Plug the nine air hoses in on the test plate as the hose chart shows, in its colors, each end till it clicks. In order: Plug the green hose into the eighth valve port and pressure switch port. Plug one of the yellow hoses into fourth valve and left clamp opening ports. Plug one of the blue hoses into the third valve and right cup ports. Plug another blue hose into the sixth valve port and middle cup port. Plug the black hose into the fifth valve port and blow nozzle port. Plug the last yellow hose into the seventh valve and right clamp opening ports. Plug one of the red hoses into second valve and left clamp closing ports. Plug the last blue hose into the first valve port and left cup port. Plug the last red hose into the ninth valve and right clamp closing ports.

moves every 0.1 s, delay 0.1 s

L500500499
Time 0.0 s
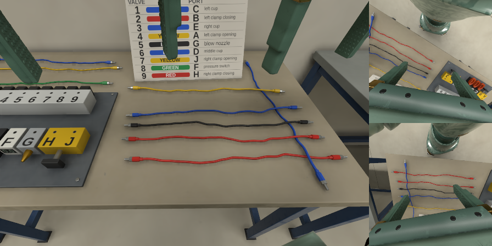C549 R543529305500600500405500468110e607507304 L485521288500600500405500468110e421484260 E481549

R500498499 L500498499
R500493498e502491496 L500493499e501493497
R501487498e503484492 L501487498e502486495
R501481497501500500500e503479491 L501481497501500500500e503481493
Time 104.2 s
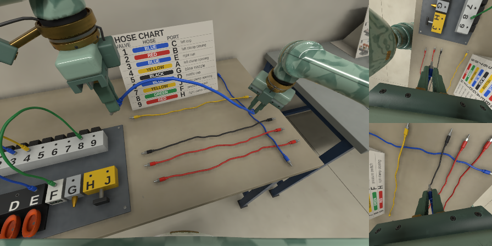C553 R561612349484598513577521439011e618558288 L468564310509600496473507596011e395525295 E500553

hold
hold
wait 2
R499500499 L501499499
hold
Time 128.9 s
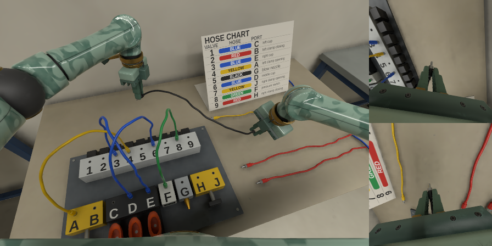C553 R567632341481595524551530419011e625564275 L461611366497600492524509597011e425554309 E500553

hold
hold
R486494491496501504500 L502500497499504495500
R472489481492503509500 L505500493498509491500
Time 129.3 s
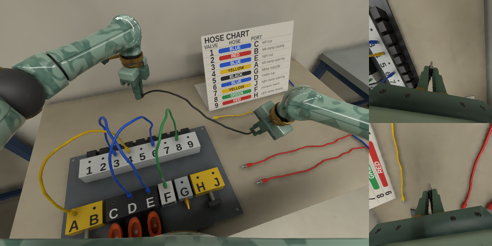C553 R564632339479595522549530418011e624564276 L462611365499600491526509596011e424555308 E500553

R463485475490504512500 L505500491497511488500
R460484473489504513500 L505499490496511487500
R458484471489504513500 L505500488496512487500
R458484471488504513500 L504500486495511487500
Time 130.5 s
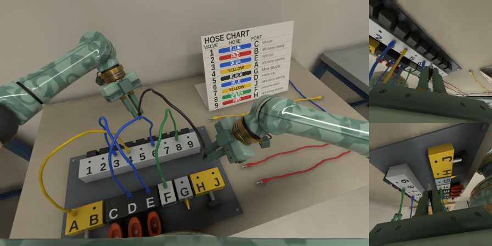C553 R513614303437577489524506403011e614573283 L465611339542581460568502573011e405567297 E500553

R470514479494503507500 L501514463492507491500
R480522485496502505500 L501522473494505493500
R490524492 L500524484496503496500
R496522496500501501500 L500522492
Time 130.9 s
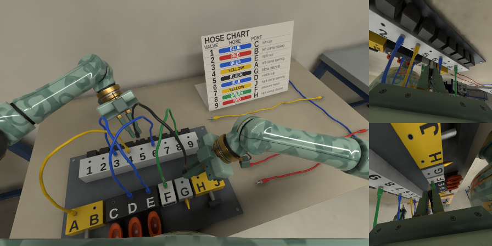C553 R501621295431570486520500402011e608582281 L465618325547570447575500566011e403574291 E500553

R499513499 L500513497
hold
R501500500
hold
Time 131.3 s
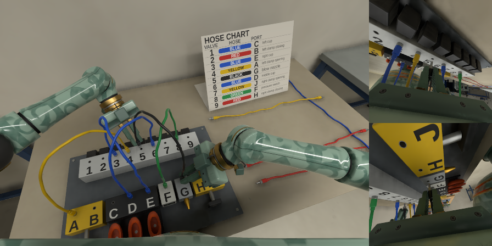C553 R501626295430570486520501402011e608583280 L465623323547570446575500566011e403576290 E500553

hold
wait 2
R500502500 L500502500
R501505501 L500505500
R501506501 L500506500
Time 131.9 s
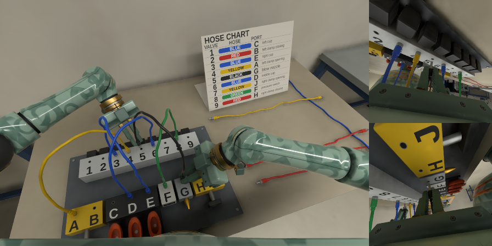C553 R501627295430570486520501402011e608584279 L465624324547570446575500566011e404576290 E500553

R500506500 L500506500
R500506499 L500506500
R500507500 L499507500
R500507500 L499508500
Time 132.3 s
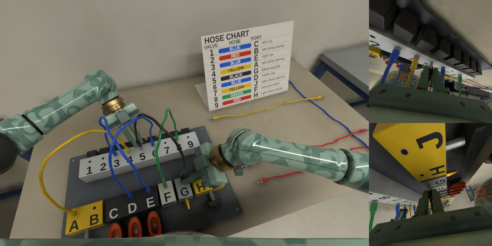C553 R501629296430570487519501402011e608585279 L465626324548569446575500566011e405578290 E500553

R500505500
R500506500 L499504500
R500506500 L499505500
R500506500 L499506500
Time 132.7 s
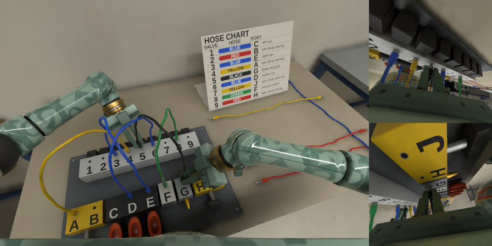C553 R501630296429569486520501402011e608585279 L465627324548569446575500566011e405578290 E500553

R500507500 L499506500
L499506500
R500506500 L499505500
R500506500 L499505500
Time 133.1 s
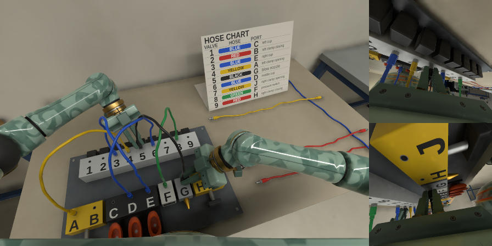C553 R501631296429570486520501402011e607585278 L465628324548569446575500566011e406579290 E500553

R500507500 L499506500
L499506500
L499507500
hold
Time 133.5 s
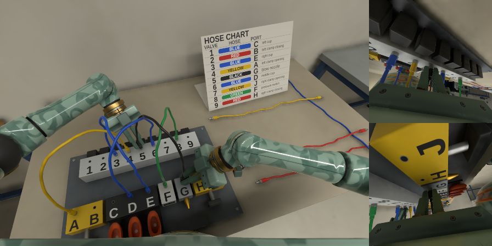C553 R501631296429569487520501402011e607585279 L465629324548569446575500566011e406579291 E500553

R500508500
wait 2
R500504500 L499504500
R500501500 L499501500
R501499500 L499499500
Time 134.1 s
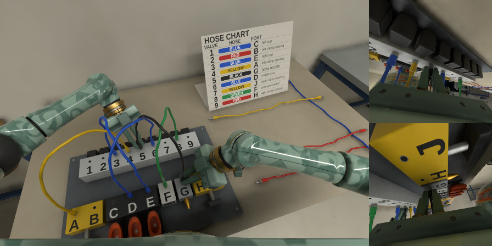C553 R501631295430570486520501402011e608585278 L465628323548569446575500566011e406578290 E500553

R501497500 L498498500
hold
hold
R500499499 L500499499500500500500
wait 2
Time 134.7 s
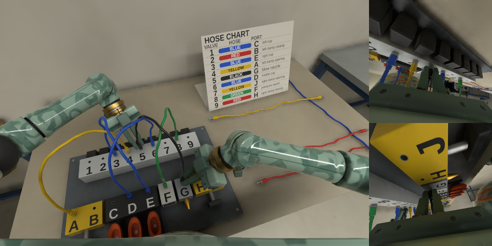C553 R501631295430570487520501402011e607585278 L465629323548570447575500566011e405579289 E500553

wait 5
R500500499500500500514 L500499499500500500514
hold
hold
hold
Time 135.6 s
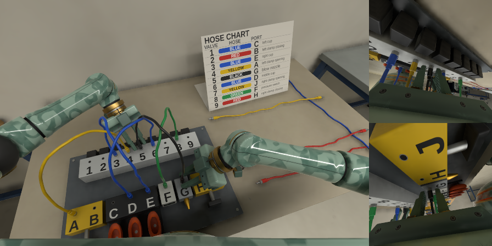C553 R501631295430570487520501402025e607585278 L465628323548570447575500566025e405579289 E500553

R502497501 L499498502
R510488502 L494489507500500501500
R519479503500500499500 L488478513501499502500
R526472503500500497500 L485469519503497503500
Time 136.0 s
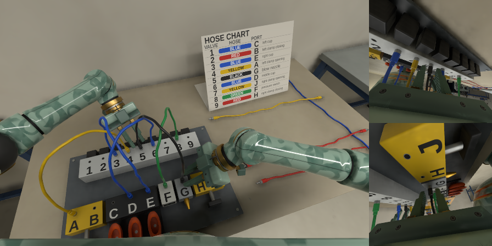C553 R505626296431571487519501402025e611581278 L462623326547571447574500567025e404575291 E500553

R528468504499500495500 L486464522505496504500
R531466505499501494500 L486461523507495506500
R533465504499500493505 L485460523508494508504
R534465503499500491500 L485460522509493508500
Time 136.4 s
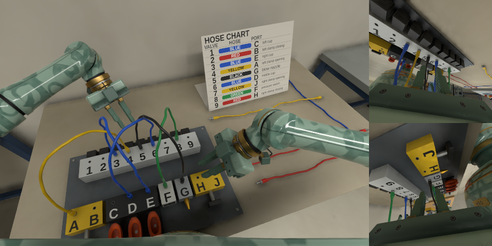C553 R518612298437576487519498402030e621568278 L456607336544580458569500572029e400564294 E500553

R535466504500500490500 L485461522509492509500
R535467505499499489500 L485463521510492510500
R535469506499499488500 L484466519511491510500
R535472507499499487500 L484471517511491510500
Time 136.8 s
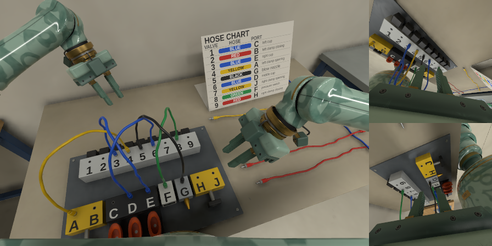C553 R536596300452587486518495402030e627554277 L448589347534592479558497581029e396553295 E500553

R535474507499499486500 L483476515510491510500
R535477508499498486500 L483481513510492510500
R535480509498498486500 L482485512511492511500
R535483510498498485500 L480490510511491511500
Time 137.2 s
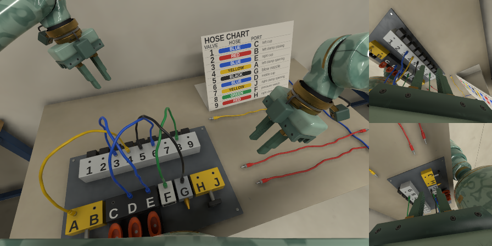C553 R551586304471594484519489402030e629544276 L440581353521598498548491587029e393546294 E500553

R535487511499497484500 L478495507511491510500
R535490512499497484500 L477501504511492510500
R535493513498497483500 L477506502511492511500
R535497514498496483500 L477512501510492511500
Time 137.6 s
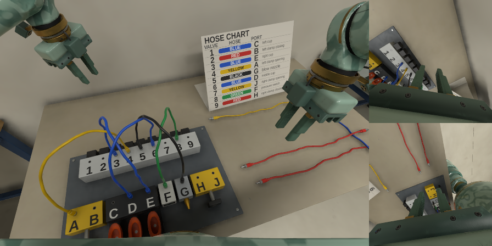C553 R564583309491598482520484403030e629537278 L431582354506599514539484591029e388546290 E500553

R531500513499496485500 L479515499508493509500
R518500508499498490500 L487509498505496505500
L496502499
hold
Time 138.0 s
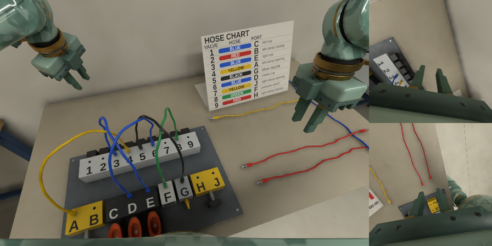C553 R573583312506598480520479404030e627535280 L426586354497597523534480592029e385548286 E500553

hold
B500499500
R500500500 B502494500
B505484500
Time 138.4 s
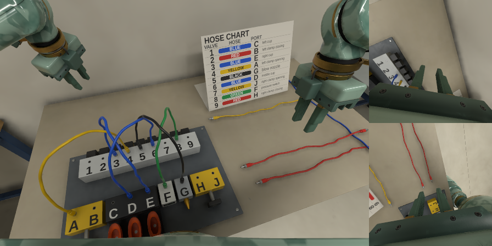C553 R573583312507598480520479404030e627535280 L426586354497597522535480592029e385548286 E500553

B508473500
B510463500
B513455500
B515448500
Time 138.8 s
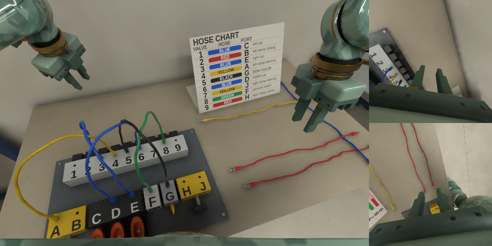C553 R573583312506598480520479404030e624535279 L426586354497597522535480592029e382548285 E500553

B517442500
B518438500
B518437499
B518437499
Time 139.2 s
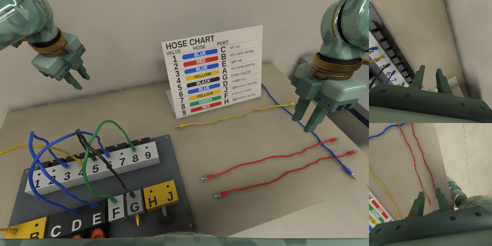C553 R573583312506598480520479404030e623535279 L426586354497597522535480592029e381548285 E500553

B517440500
B516444500
B515449500
B513457500
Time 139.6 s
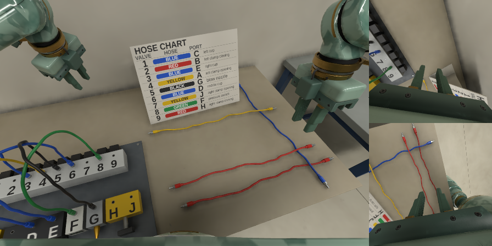C553 R572583312506598480520479404030e627535280 L425586354497597522535480592029e384548286 E500553

L498500499 B510466500
B507477500
B504487500
hold
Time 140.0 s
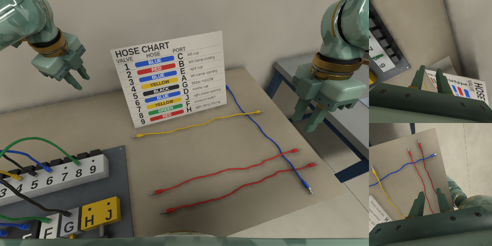C553 R572583312506598480520479404030e627535280 L425586354497597522535480592029e384548286 E500553

hold
hold
hold
hold
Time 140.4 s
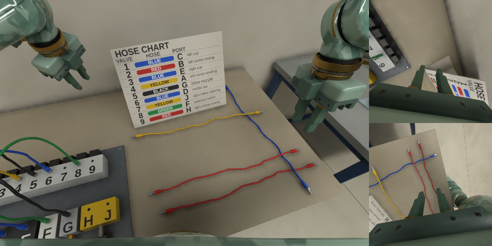C553 R573583312506598480520479404030e627535280 L426586354497597522535480592029e385548286 E500553

R506509512502497496500 L495512501501496504500
R512518525504494491500 L489525503501491508500
R515524533505492488500 L489532504501489511500
R517527538507491487500 L491533503502488512500
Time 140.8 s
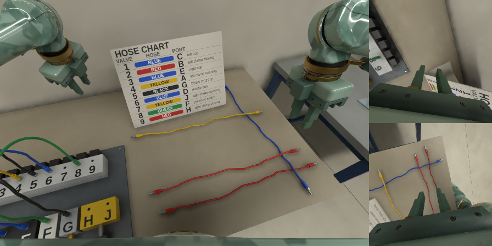C553 R577590322518597485525481405030e624538285 L422595355484596522527482595029e387551287 E500553

R516528540508491487500 L497532501502487513500
R514527541509491487500 L503530499501487513500
R512526543509492487500 L511527497500488513500
R509526544510492488500 L519524495499488513500
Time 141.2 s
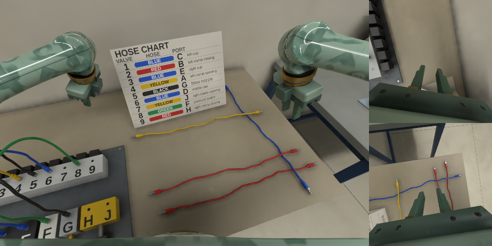C553 R584603342540592501534486407030e616546292 L424610355460590517509485598029e394556293 E500553

R506525544511493488500 L527519492498488513500
R503524543511495488500 L535515489497488513500
R500522542511496488500 L539512487495488512500
R498521540511497489500 L541512486493488512500
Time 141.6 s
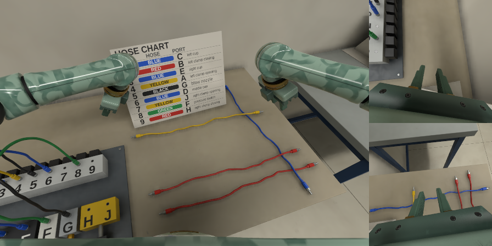C553 R585613359553584515538492408030e605557298 L437616351443582505495490599029e413557304 E500553

R496523536511499489500 L540514485493489511500
R495526531510500490500 L538518485493490510500e559499512
R496528522507500493500 L529523488495493507500e550508505
R497530514505500495500 L520526491497495504500
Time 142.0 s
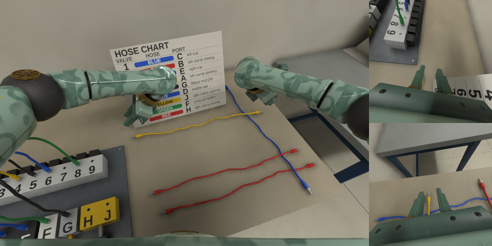C553 R584624372564573524537498407030e590564303 L453624345432572489482498598029e438558310 E500553

R497528508 L511526494498497502500
R498523503502499499500 L504522497
R499513500 L501513499
R500504500
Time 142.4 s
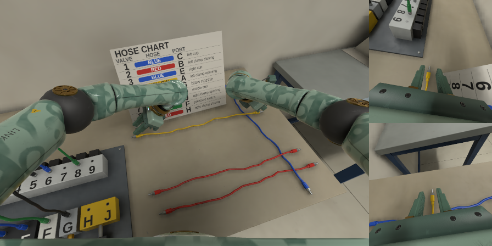C553 R583634374566571526537499407030e584569303 L456633343431570485479500598029e446565308 E500553

R500500500 L500500499
L500500499
R500502500 L500502500
R500512501 L500512501
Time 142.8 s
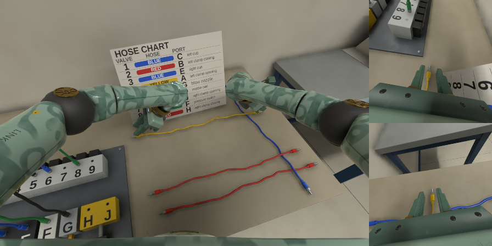C553 R583635375566571527538500407030e584569303 L456634344431571485479500598029e446565307 E500553

R500522501 L499521501
R500522500 L499521500
R500515499 L500515499
R499508499 L501508499
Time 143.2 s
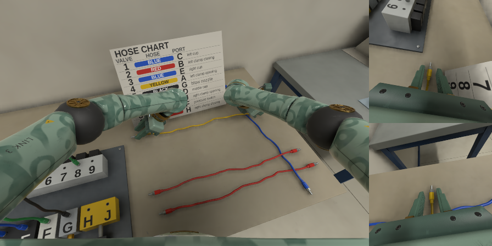C553 R583643375566571526538500407030e579573303 L456642344431571485479500598029e450571305 E500553

R500504499 L501504500
hold
hold
hold
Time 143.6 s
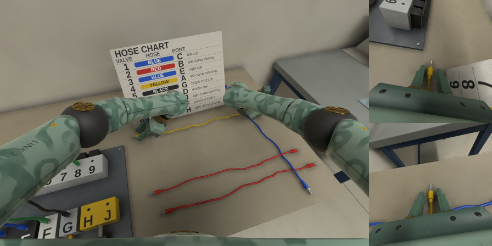C553 R583644375566571527538500407030e578573303 L456643344431571485479500598029e451572304 E500553

R500499500500500500470 L499500500500500500471
hold
hold
hold
hold
